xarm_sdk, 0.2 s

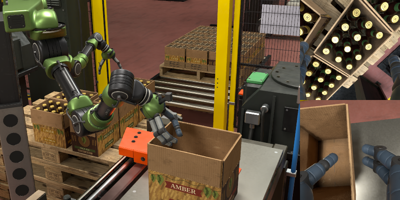R 385 -840 1262, 44 -45 -78, -71 -70 0, 40, tips 0 -29 145, 12 28 147, -12 28 147. L 520 675 994, 7 5 -100, 98 -18 6, 126, tips 0 75 145, 12 -74 147, -12 -74 147. Camera -36 -1910 1862, 28 88 -38, 95 -31 -2
right.set_servo_cartesian([384.7, -840.2, 1262.5, -179.7, -39.1, -45.8])
right.set_gripper_position(267)
right.move_thumb(0.0, -28.9, 145.3)
right.move_index(11.5, 27.7, 146.8)
right.move_middle(-11.5, 27.7, 147.0)
left.set_servo_cartesian([520.3, 674.6, 994.3, 176.4, -3.8, 80.0])
left.set_gripper_position(850)
left.move_thumb(0.0, 75.2, 145.4)
left.move_index(11.5, -74.1, 146.5)
left.move_middle(-11.5, -74.1, 146.5)

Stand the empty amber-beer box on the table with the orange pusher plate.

right.set_servo_cartesian([391.8, -845.9, 1230.6, -179.8, -39.1, -45.8])
right.set_gripper_position(195)
right.move_thumb(0.0, -23.9, 145.3)
right.move_index(11.5, 21.7, 146.8)
right.move_middle(-11.5, 21.7, 147.0)
left.set_servo_cartesian([520.1, 674.5, 994.3, 176.3, -3.8, 80.0])
